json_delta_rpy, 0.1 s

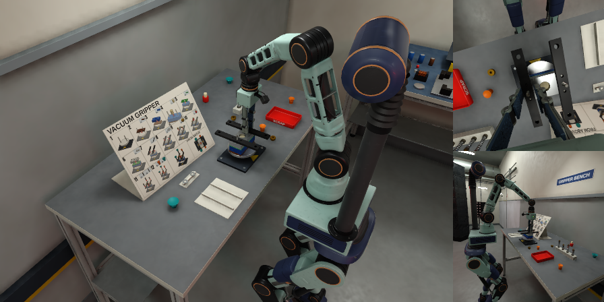R 422 -140 981, 0 0 -100, -1 100 0, 30. Base. Camera -143 887 1857, 41 -63 -65, -84 -55 0

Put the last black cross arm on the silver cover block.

{"arm": {"grip": 0.29}}
